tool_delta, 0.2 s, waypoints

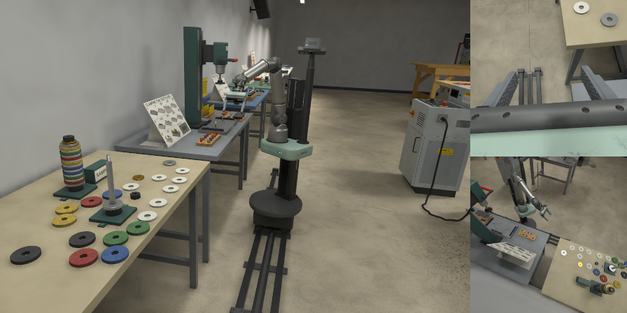R 1 360 1823, -17 67 -72, -98 0 22, 92. Base. Camera 601, 1 33 94, 100 -3 0

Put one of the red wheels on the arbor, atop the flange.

R500500500 B531521500
